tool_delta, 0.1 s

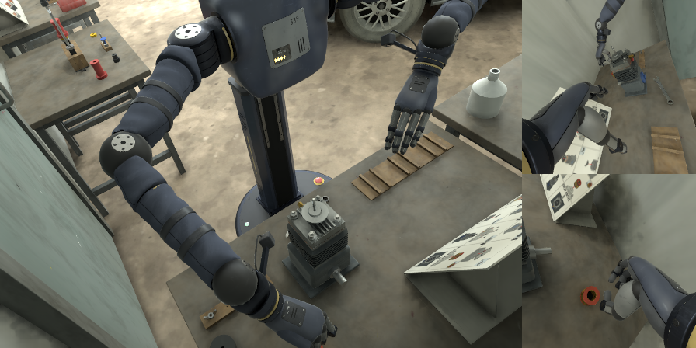R -32 771 272, 0 100 0, 95 0 -32, 8, tips 18 30 106, 18 63 108, 6 43 74, -9 40 66, -22 40 59. L 216 647 666, -14 98 -13, 49 18 85, 96, tips 15 14 122, 21 -109 123, 4 -109 124, -13 -109 121, -28 -107 100. Base. Camera 894, -12 74 66, 99 16 0

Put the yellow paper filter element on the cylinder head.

R499499525500499500501t500500501i500500500m500500500r500500500l500500499 L501500500t500500500i500500500r500500500l500500499 B500500500
